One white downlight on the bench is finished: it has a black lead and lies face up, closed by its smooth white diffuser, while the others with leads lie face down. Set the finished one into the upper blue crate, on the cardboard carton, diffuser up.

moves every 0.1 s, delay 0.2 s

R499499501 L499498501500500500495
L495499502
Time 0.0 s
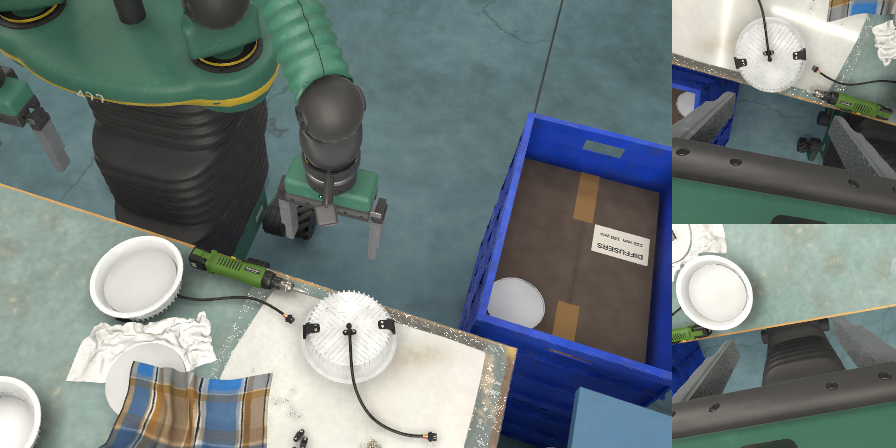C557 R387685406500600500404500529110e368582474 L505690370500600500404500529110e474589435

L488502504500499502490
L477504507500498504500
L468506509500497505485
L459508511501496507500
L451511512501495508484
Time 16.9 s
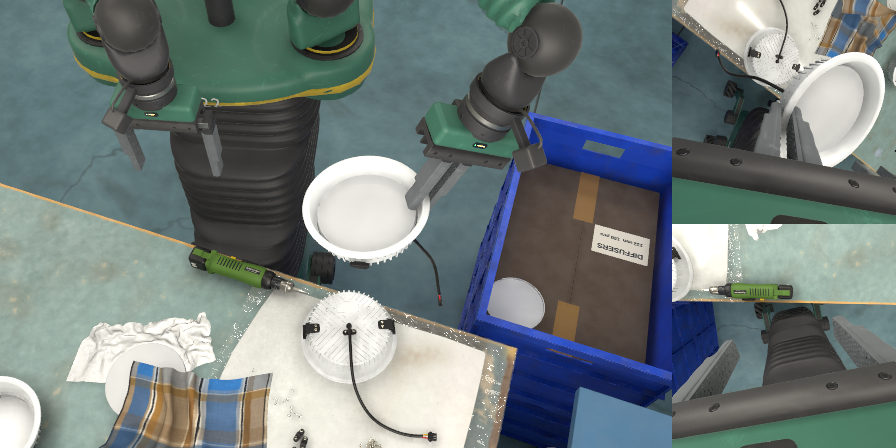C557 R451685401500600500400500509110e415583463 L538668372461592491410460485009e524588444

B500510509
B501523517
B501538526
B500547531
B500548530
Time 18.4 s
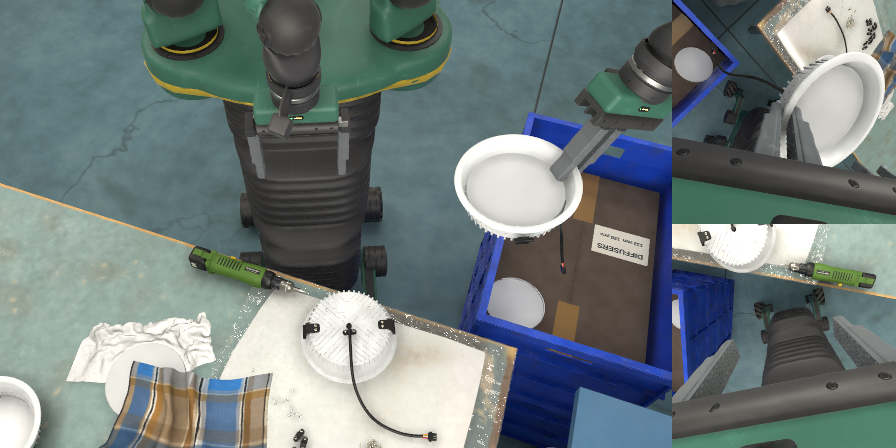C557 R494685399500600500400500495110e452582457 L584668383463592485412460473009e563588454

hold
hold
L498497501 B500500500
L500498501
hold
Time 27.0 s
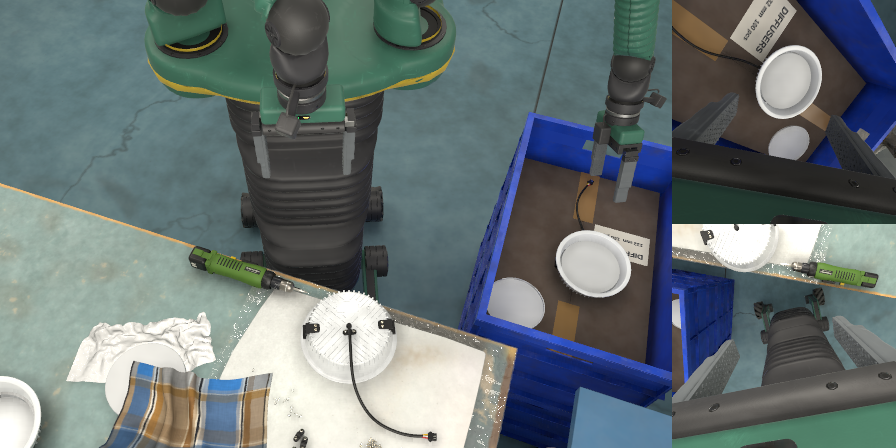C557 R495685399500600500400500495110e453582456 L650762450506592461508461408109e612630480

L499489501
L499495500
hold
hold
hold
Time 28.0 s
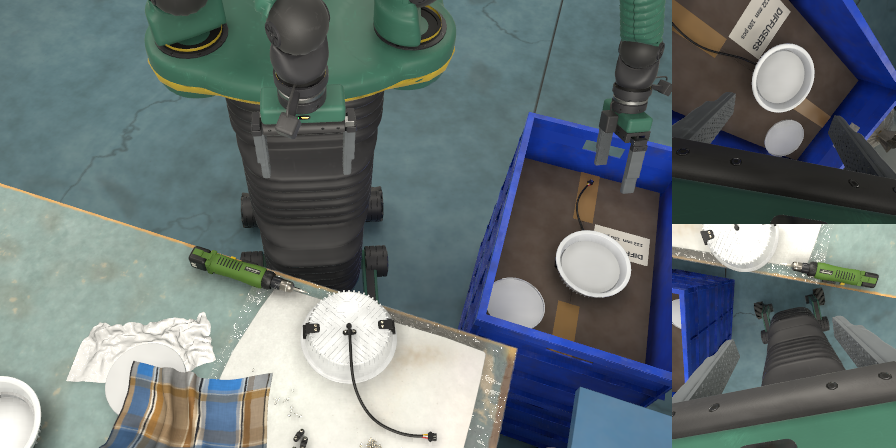C557 R495685399500600500400500495110e453582456 L650755450506592461508461408110e609623478

hold
hold
hold
hold
hold
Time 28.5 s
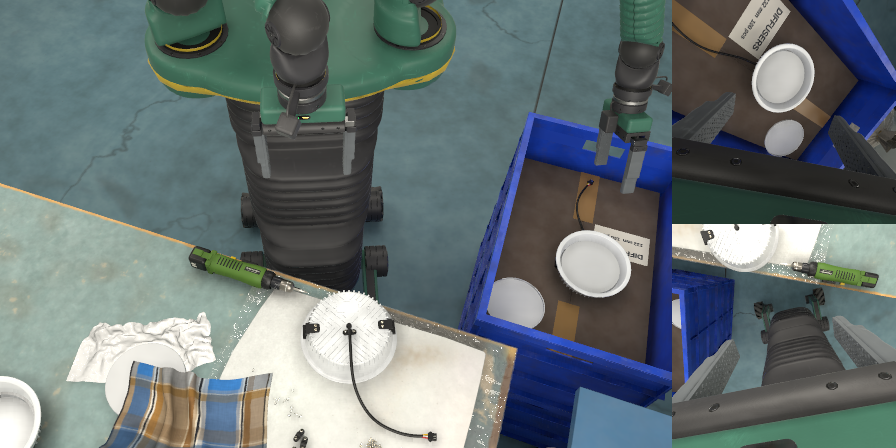C557 R495685399500600500400500495110e453582456 L650755450506592461508461408110e609623478

done
